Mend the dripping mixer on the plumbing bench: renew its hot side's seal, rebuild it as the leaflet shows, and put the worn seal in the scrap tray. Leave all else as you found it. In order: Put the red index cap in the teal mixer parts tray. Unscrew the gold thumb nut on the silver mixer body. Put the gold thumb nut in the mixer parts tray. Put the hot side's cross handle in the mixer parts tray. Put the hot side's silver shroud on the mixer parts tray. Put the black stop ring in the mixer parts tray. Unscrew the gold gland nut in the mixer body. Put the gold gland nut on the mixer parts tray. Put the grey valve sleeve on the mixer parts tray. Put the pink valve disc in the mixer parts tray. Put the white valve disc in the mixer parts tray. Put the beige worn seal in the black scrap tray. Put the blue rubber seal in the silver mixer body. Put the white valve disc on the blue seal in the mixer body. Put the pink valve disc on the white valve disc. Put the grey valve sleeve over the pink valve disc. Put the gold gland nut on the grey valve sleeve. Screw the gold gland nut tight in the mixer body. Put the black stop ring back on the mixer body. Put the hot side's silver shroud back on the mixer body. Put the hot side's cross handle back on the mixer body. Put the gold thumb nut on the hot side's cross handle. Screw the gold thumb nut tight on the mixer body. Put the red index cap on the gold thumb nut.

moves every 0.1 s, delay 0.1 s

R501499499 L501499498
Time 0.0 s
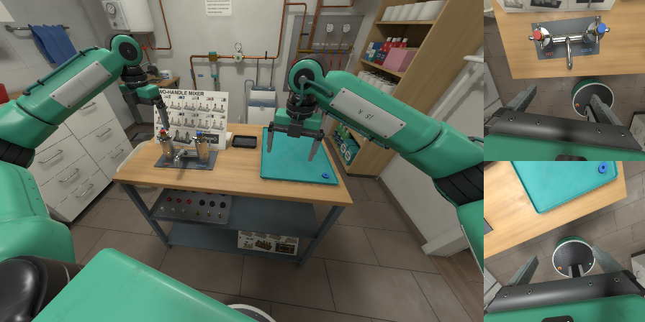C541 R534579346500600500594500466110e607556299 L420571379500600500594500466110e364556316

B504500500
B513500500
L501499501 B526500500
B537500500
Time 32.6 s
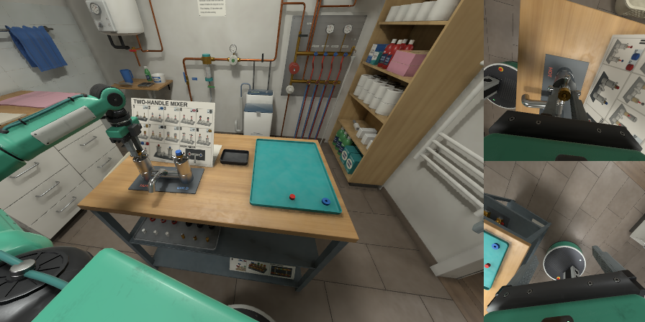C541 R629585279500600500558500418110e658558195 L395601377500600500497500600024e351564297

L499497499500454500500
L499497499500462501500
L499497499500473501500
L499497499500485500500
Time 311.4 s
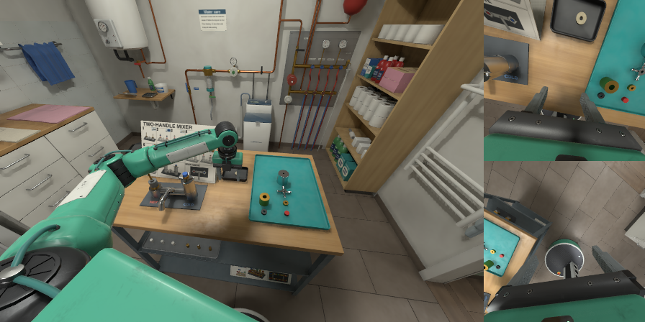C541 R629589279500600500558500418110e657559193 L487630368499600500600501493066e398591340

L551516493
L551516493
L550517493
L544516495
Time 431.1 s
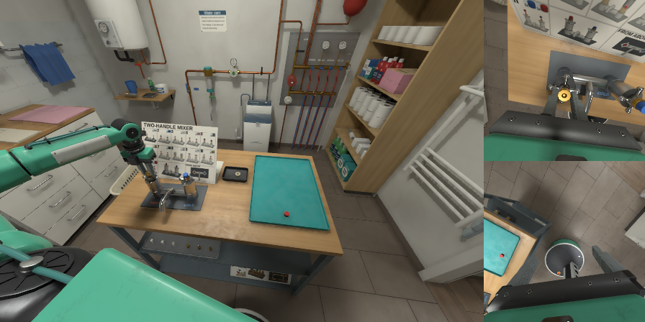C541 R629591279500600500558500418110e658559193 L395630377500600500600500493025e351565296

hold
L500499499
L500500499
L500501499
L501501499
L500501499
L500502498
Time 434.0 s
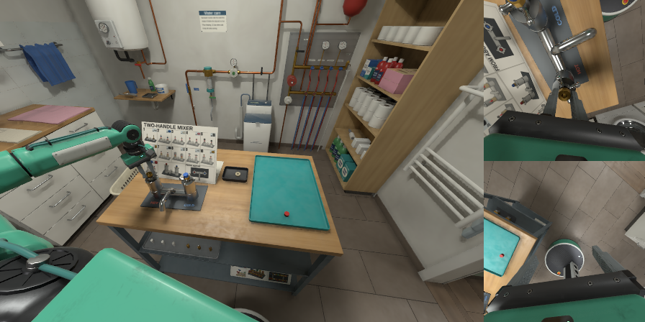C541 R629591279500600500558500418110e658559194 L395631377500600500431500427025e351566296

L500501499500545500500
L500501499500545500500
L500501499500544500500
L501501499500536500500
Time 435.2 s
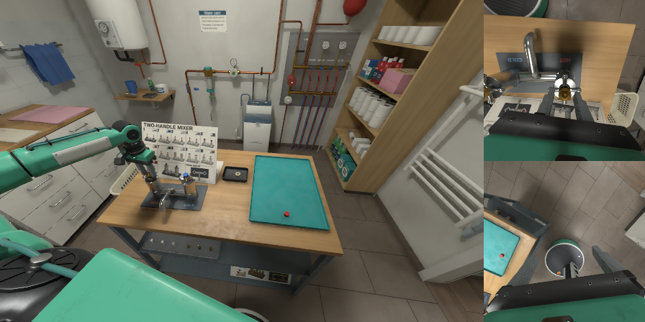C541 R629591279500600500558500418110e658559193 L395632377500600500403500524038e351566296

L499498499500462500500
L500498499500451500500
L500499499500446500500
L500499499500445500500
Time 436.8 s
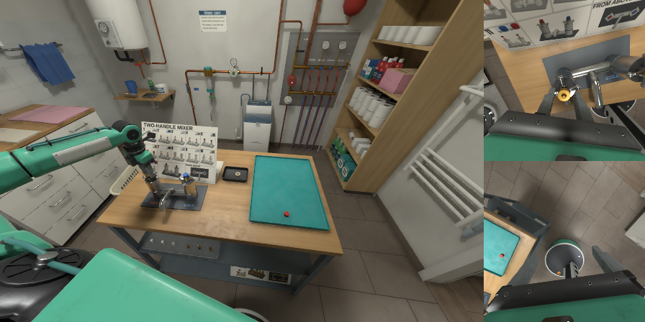C541 R629591279500600500558500418110e658559193 L395631377500600500592500460038e351566296

L500499499500445500500
L500499498500445500500
L500499498500445500500
L499499499501445500500
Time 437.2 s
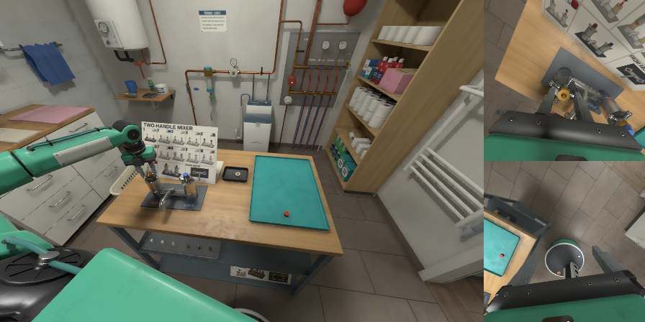C541 R629591279500600500558500418110e658559193 L395631377499600500592501540038e351566296

L500499500501445500500
L500499499500445499500
L500500499500445499500
L500500499500445500500
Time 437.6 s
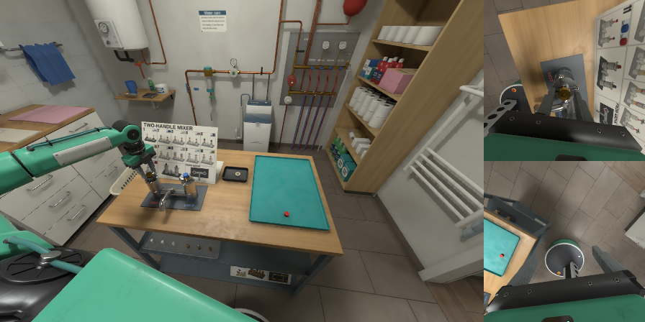C541 R629591279500600500558500418110e658559193 L395631377500600500534500594038e351566296

L500499499500445500500
L500499499500447500500
L500499499500456500500
L500499499500468501500
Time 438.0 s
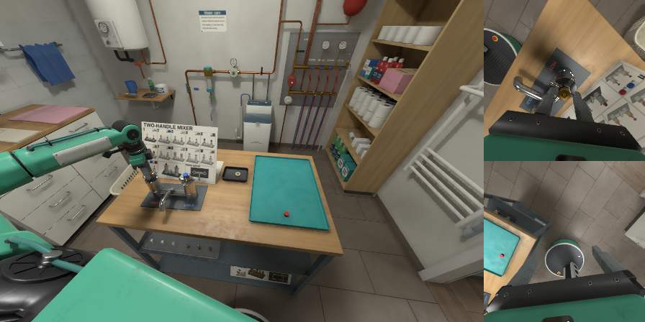C541 R629591279500600500558500418110e658559193 L395632377500600500455500589038e351566296

L500499499501483501500
L500499499
hold
L500499499500500499494
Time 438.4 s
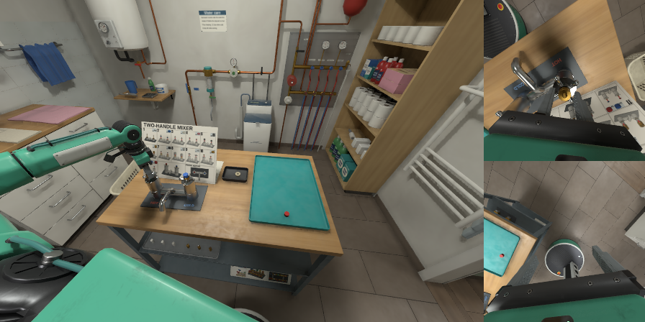C541 R629591279500600500558500418110e658559193 L395632377499600500431499572038e351566296

L500499499
hold
L500499499500500500494
hold
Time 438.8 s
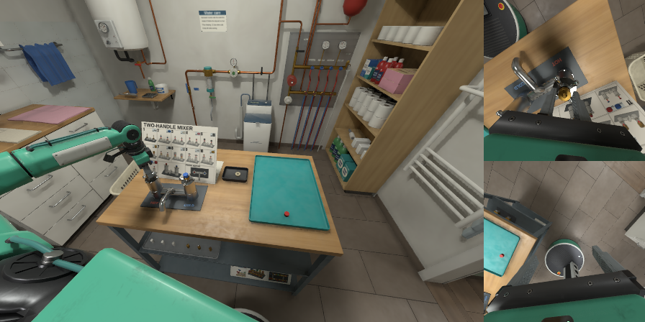C541 R629591279500600500558500418110e658559193 L395632377500600500431500572032e351566296

L500499499500500500494
hold
hold
L500499498500502500500
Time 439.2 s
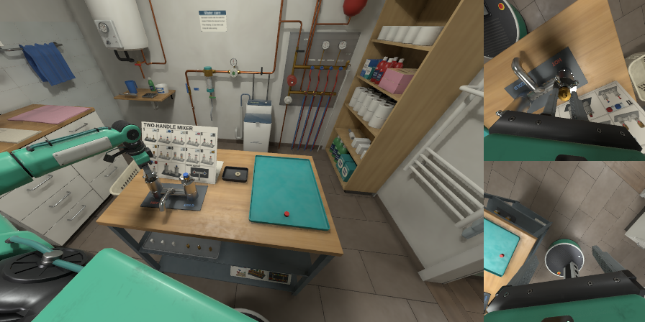C541 R629591279500600500558500418110e658559193 L395632377500600500431500572025e351566296

L500499498500510500494
L500499498500521500500
L500499498500534500500
L500499498500543500500
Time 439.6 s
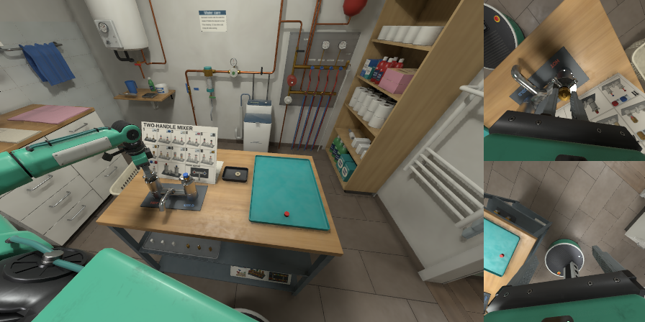C541 R629591279500600500558500418110e658559193 L395632377500600500448500585025e351566295

L500499499500547500500
L500499499500548500500
L500499499500548500500
L500499499500548500500
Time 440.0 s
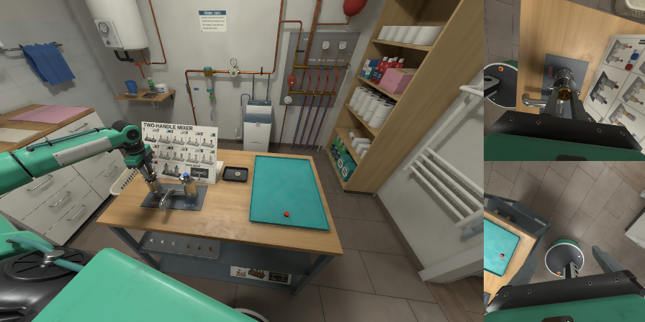C541 R629591279500600500558500418110e658559193 L395632377500600500515500599025e351566296

L500499499500548500500
L500499499500548500500
L500499499500548500500
L500499499500548500500
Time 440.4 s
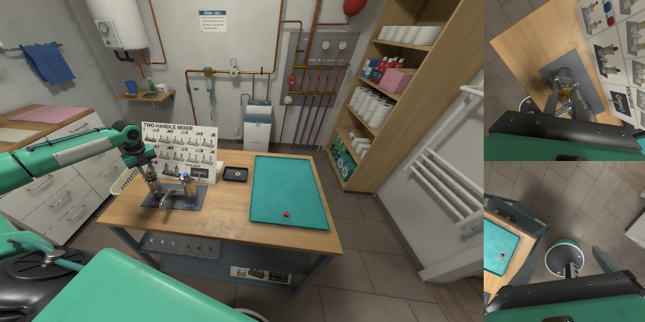C541 R629591279500600500558500418110e658559193 L395632377500600500576500565025e351567296

L500499499500548500500
L500499499501548500500
L500499499500548500500
L500499500500548500500
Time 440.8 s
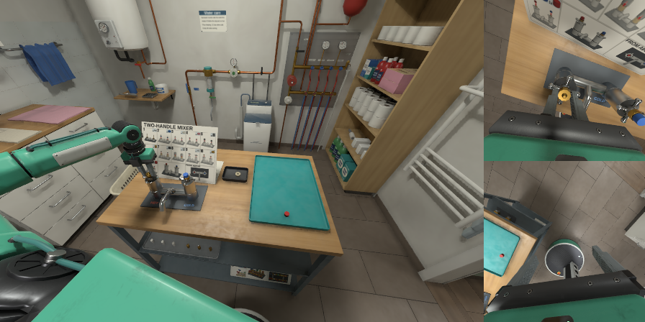C541 R629591279500600500558500418110e658559193 L395632377500600500600500499025e351566295

L501499500500548500500e501498502
Re500500502 L501499500501549500500
L501499499500549500500e500500501
L501499499500548500500
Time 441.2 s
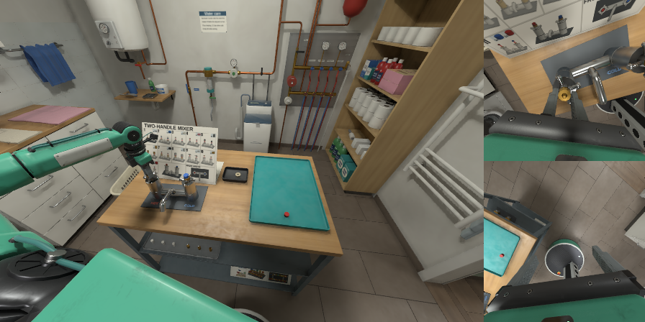C541 R629591279500600500558500418110e658559193 L395632377500600500575500434025e351566296

L501499499500548500500
L501499499500548499500
L501499499500548499500
L502499499500548500500
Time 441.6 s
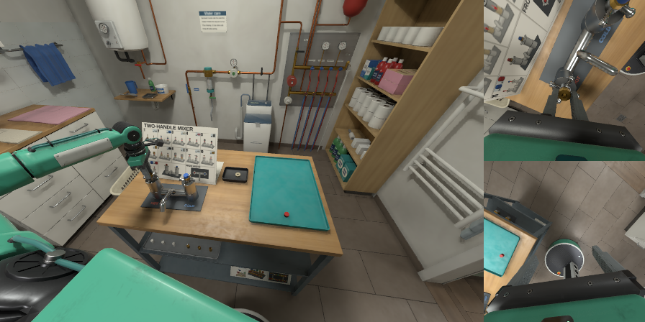C541 R629592279500600500558500418110e658559193 L394633377500600500513500401025e351567296

L501499499500548500500
L501499499500548499500
L501499499500548499500
L501499499500549500500
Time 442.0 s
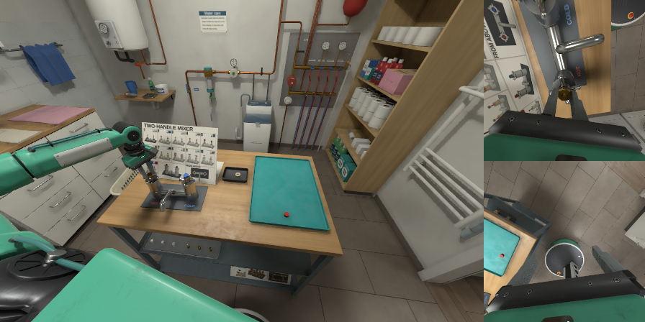C541 R629592279500600500558500418110e658559193 L395633377500600500445500416025e351567296

L501499498500549500500
L501499498500548500500
L501499498500548500500
L501499498500546500500
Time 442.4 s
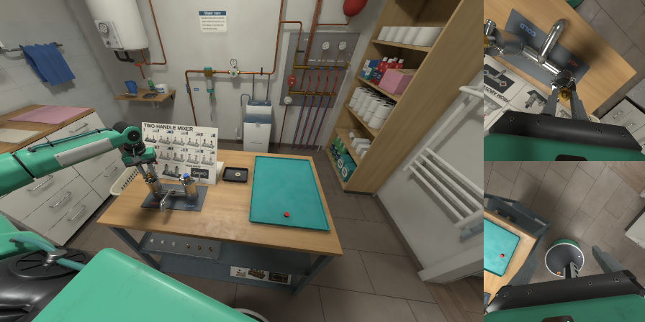C541 R629592279500600500558500418110e658559193 L395633377500600500404500473025e351567296

L501499498500538500500
L501499499500528500500
L500499499500515500500
L500499499500505500500
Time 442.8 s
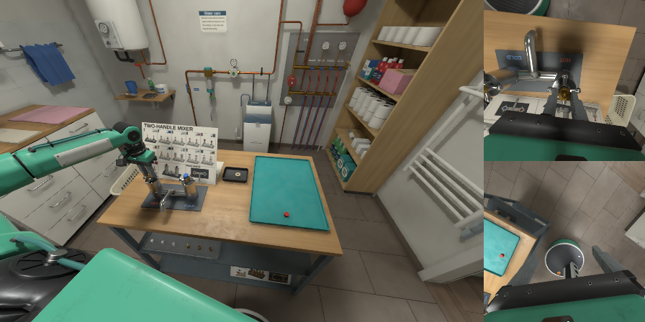C541 R629592279500600500558500418110e658559193 L395633377500600500403500523025e351567296

hold
hold
L500499498500500500515
L500499498500500500513
hold
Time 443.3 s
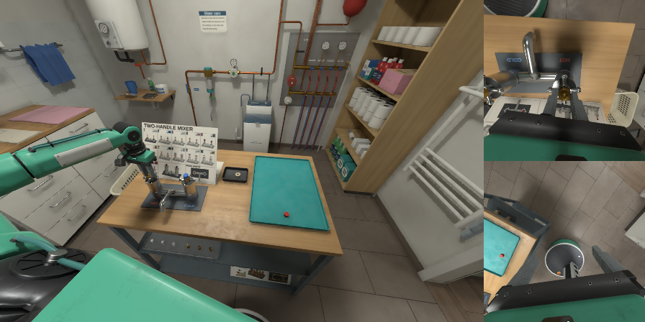C541 R629592279500600500558500418110e658559193 L395633377500600500403500525031e351567296

L500499499
L500499499500498500500
L500499499500489500500
L500498499500476500500
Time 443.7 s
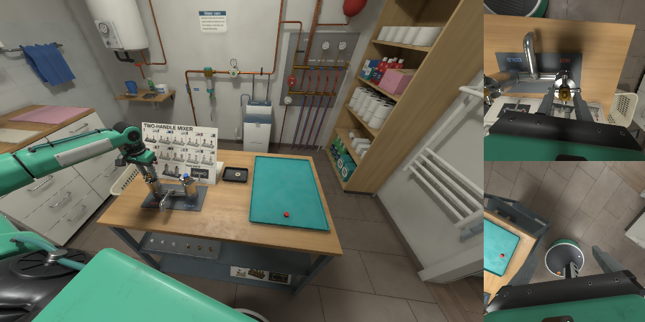C541 R629592279500600500558500418110e657559193 L395633377500600500402500522038e351567296

L500499499500462500500
L500499499500451500500
L500499499501446500500
L500499499501445500500
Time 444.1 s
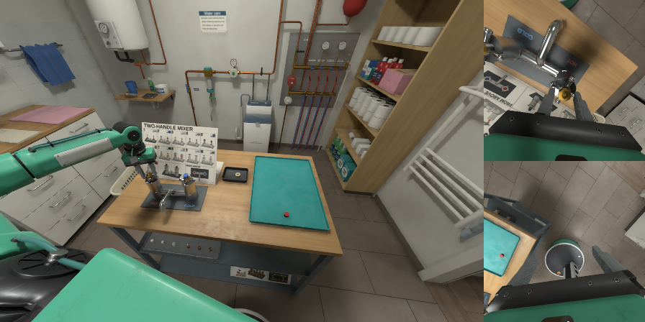C541 R629592279500600500558500418110e658559193 L395633377500600500407500463038e351567296

L500499498500445500500
L500499499500445500500
L500499499500445500500
L500499499500445500500
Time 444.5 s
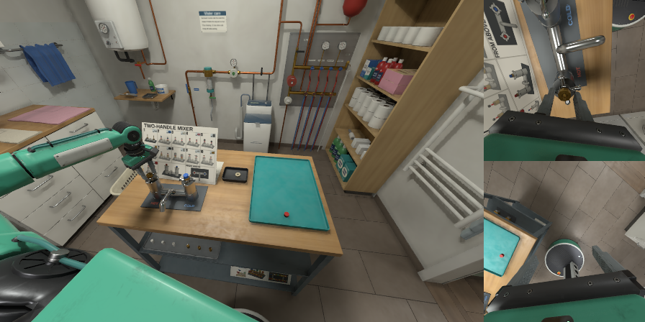C541 R629592279500600500558500418110e658559193 L395633377500600500464500407038e351567296

L500499499500445500500
L500499499500445500500
L500499499500445500500
L500499499500445500500
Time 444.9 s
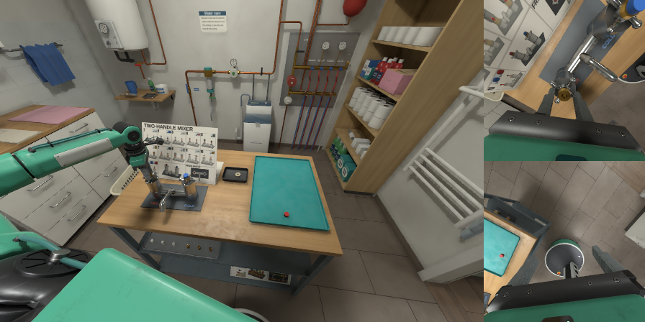C541 R629592279500600500558500418110e658559193 L395633377500600500543500410038e351567296

L500499499500445500500
L500499499500445500500
L500499498500445500500
L500500498500445500500
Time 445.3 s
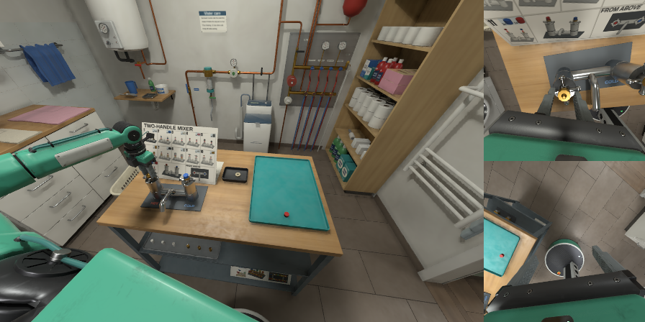C541 R629592279500600500558500418110e658559193 L395633377500600500595500470038e351568296

L500499499501445500500
L500499500501445500500
L500499499500445500500
L500499499500445500500
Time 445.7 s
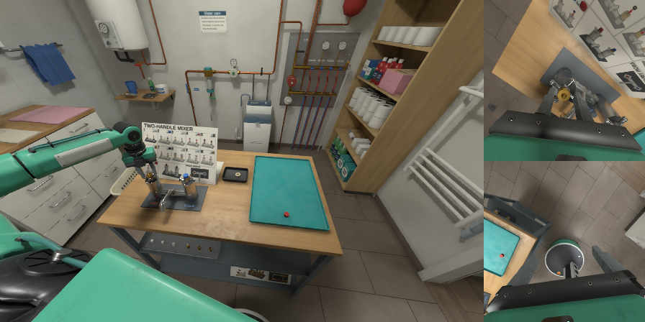C541 R629592279500600500558500418110e657559193 L395633377499600500587500549038e351568296

L500499499500445500500
L500499499501445500500
L500499498501445500500
L500499498500445500500
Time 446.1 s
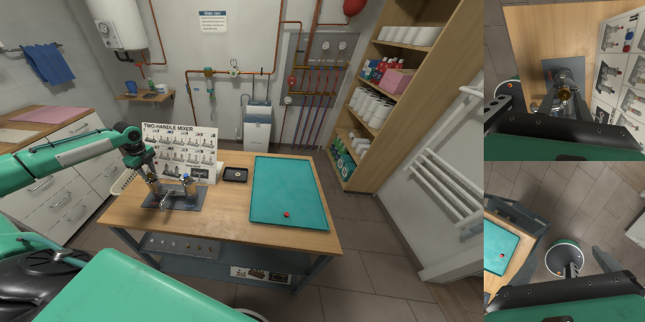C541 R629592279500600500558500418110e658559193 L395633377499600500524500597038e351568296

L500499499500445500500
L500499499501447500500
L500499499501457500500
L500499499500469500500
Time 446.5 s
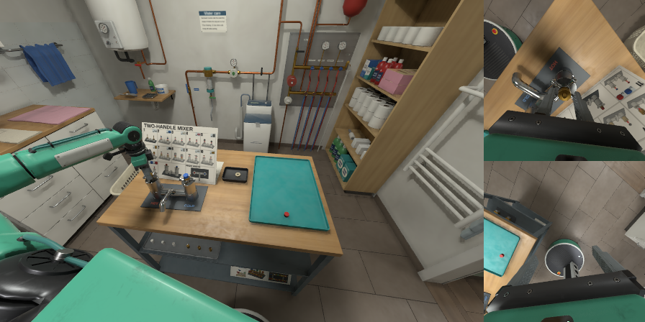C541 R629592279500600500558500418110e658559193 L395633377499600500448500586038e351568296

L500499499500483500500
hold
L500499499500499500500
L500499499500500500494
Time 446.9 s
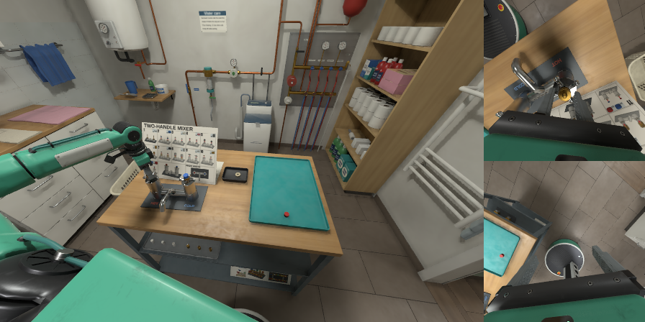C541 R629592279500600500558500418110e658559193 L395633377499600500431500572038e351568296

L500499499
L500499499500500500494
hold
L500499498500500500494
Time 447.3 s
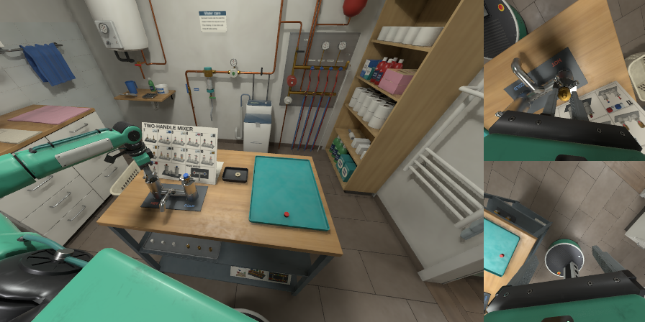C541 R629592279500600500558500418110e658559193 L395633377499600499431500572026e351568296

hold
L500499498500502500500
L500499498500510500500
L500499498500521500500
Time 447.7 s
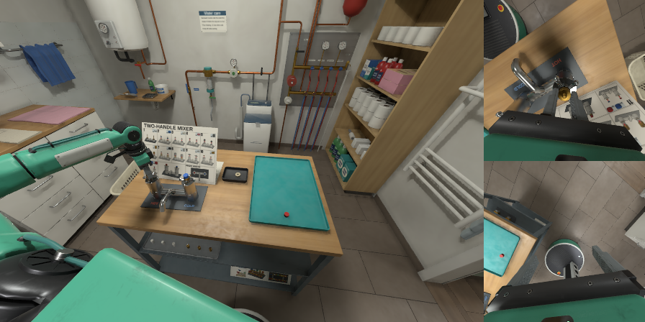C541 R629592279500600500558500418110e658559193 L395633377499600500433500574025e351568296

L500499498500533500500
L500499498500543500500
L500499498500548500500
L500499498500549500500
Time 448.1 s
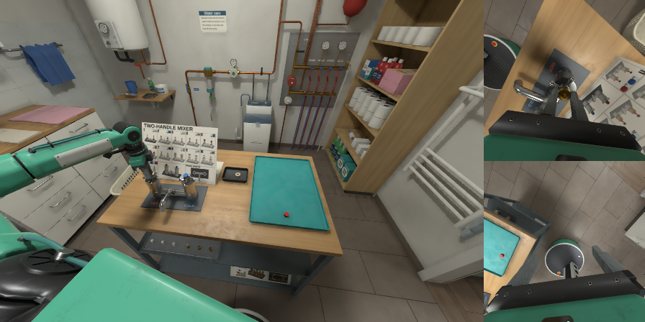C541 R629592279500600500558500418110e658559193 L395633377499600500479500598025e351568295

L500499499500548500500
L500499499500548500500
L500499499500548500500
L500499499500548500500
